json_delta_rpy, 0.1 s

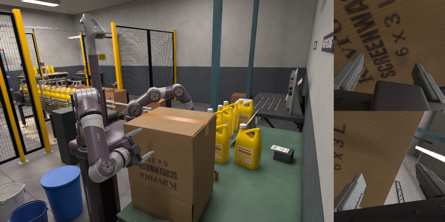R 441 -216 459, 0 100 0, -49 0 87, 94. L 383 220 304, 0 -100 -1, -50 -1 86, 93. Base. Camera 898 -793 806, -49 82 -29, 86 50 -3

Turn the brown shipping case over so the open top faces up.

{"right": {"position": {"x": -0.1, "y": 2.7, "z": -23.0}}, "left": {"position": {"x": 9.9, "y": 1.5, "z": 1.0}, "rotation": {"roll": 0.0, "pitch": 0.0, "yaw": 0.5}}}
